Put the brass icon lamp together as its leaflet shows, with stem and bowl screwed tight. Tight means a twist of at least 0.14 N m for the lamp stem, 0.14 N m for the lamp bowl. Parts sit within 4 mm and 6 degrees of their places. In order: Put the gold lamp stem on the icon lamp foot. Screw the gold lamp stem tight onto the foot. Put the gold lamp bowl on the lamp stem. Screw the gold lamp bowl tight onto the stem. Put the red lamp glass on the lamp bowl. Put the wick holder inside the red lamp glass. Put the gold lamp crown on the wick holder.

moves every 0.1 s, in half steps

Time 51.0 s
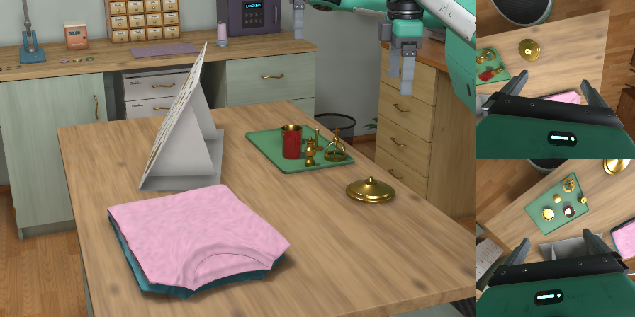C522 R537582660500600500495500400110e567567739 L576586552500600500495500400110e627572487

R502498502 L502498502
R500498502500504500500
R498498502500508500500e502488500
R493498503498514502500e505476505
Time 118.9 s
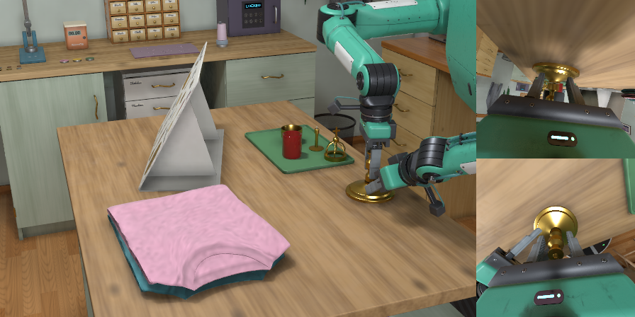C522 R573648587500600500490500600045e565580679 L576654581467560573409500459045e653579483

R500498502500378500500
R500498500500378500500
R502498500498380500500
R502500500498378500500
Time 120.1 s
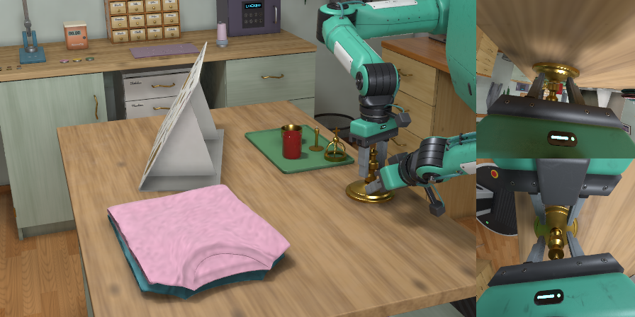C522 R573648587500600499420500440045e565580679 L576654581467560573409500459045e653579483

R500498500
hold
hold
hold
R502498502500500500494
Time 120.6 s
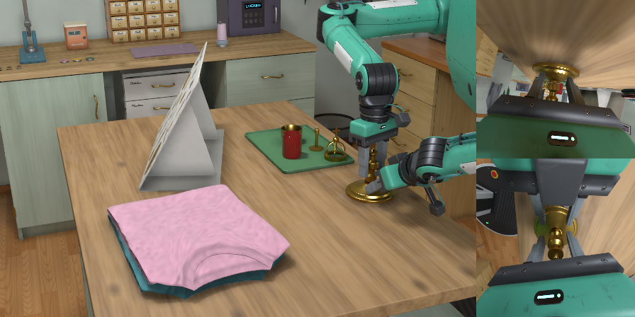C522 R573648587500600499420500440045e565580679 L576654581467560573409500459045e653579483

hold
hold
R500500500500500500494
hold
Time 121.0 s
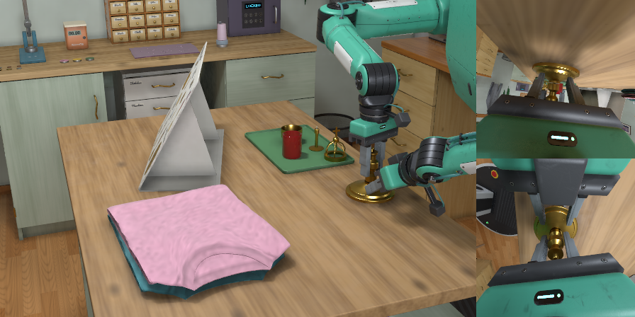C522 R573648587500600500420500440033e565580679 L576654581467561573409500459045e653579483

R502500502500500500494
R502498502
R502498502500500500494
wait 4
R500498500
hold
hold
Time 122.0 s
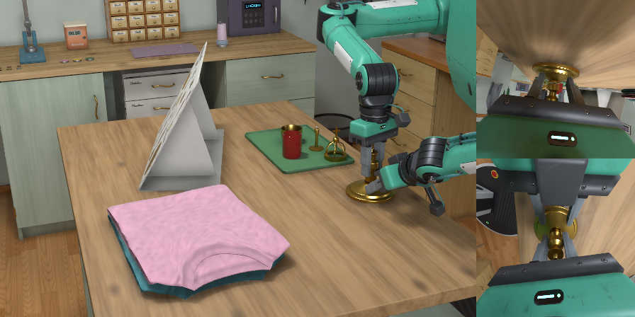C522 R573648587500600500420500440029e565580679 L576654581467561573409500459045e653579483

R500498502500518500500
R500498502500550500500
R500498502500572500500
R500498502500580500500
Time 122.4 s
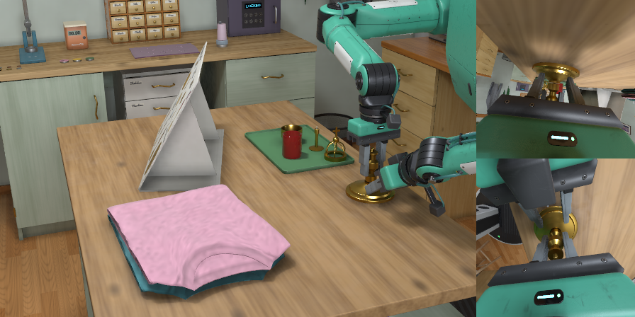C522 R573648587500600499408500461029e565580679 L576654581467560573409500459045e653579483

R502498500500580500500
R502498500500580500500
R502498500500580500500
R502498500500582500500
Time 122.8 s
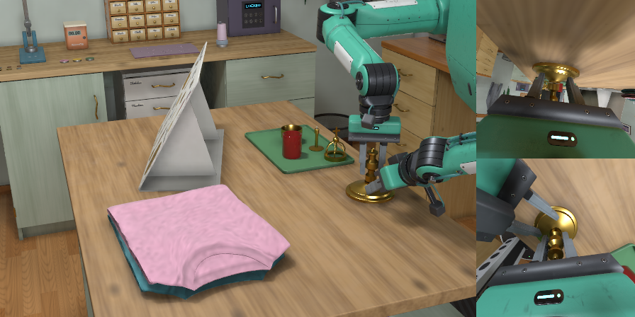C522 R573648587500600499403500526029e565580679 L576654581467561573409500459045e653579483

R502498500500580500500
R502498502500580500500
R502498502500580500500
R502498502500582500500
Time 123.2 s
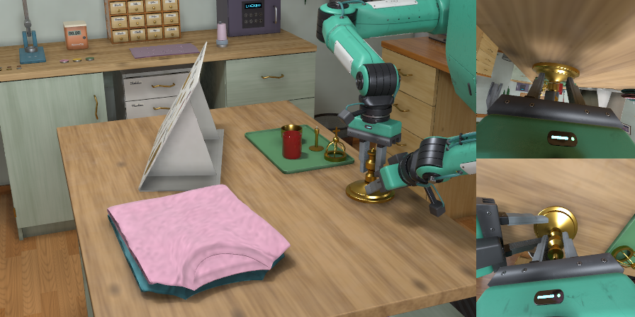C522 R573648587500600500429500571029e565579679 L576654581467561573409500459045e653579483

R502498502500582500500
R502498500500580500500
R502498500500580500500
R502498500498580500500
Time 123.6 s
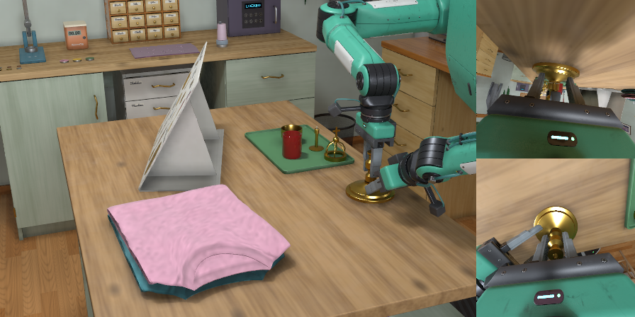C522 R573648587499600500489500599029e565579678 L576654581467561573409500459045e653579483

R502498500498580500500
R502498502500580500500
R502498502500582500500
R502498500498582500500
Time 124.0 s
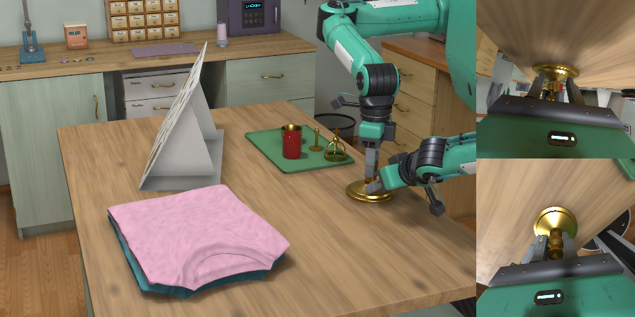C522 R573648587499600500547500588029e565579678 L576654581467560573409500459045e653579483

R502498500498582500500
R502498500500562500500
R502498500500530500500
hold
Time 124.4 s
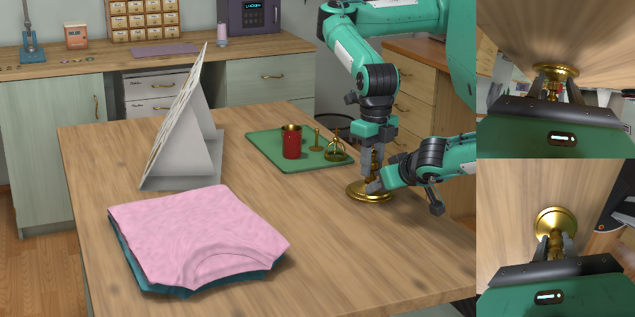C522 R573648587500600500580500560029e565579678 L576654581467561573409500459045e653579483

hold
R502498500500500500516
hold
hold
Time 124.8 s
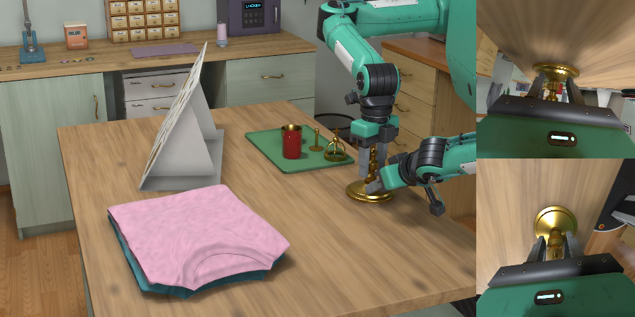C522 R573648586500600500580500560045e565579678 L576654581467560573409500459045e653579483

R500500502
hold
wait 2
R502498502500474500500
R500498502500426500500
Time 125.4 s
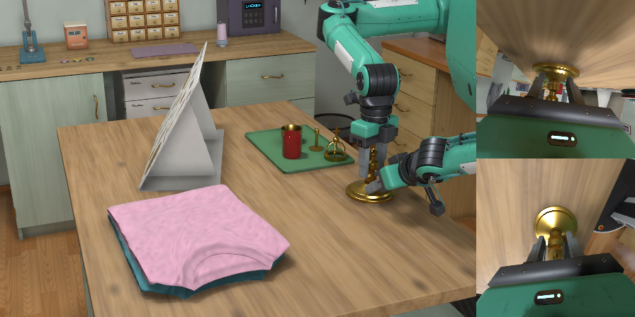C522 R573648587500600500575500566045e565579678 L576654581467560573409500459045e653579483

R500498502500392500500
R502500500500380502500
R502500500500378502500
R502498500500378500500
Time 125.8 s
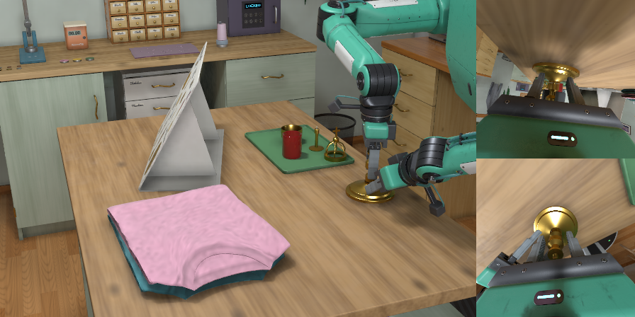C522 R573648587499600500501500600045e565579678 L576654581467560573409500459045e653579483

R502498502500378500500
R502498502500378500500
R500500500500378500500
R502500500500378500500
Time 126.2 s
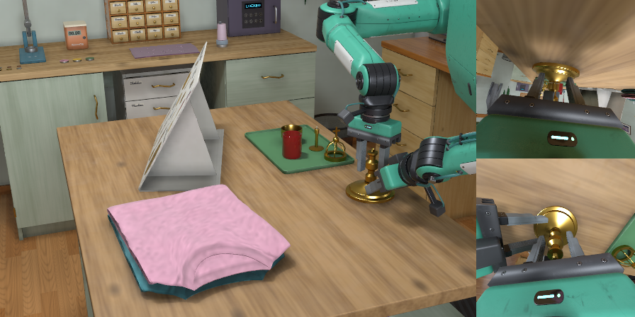C522 R573648587500600499422500563045e565579679 L576654581467561573409500459045e653579483

R502498500498380500500
R502498502498378500500
R502498502500380502500
R502498500500380502500
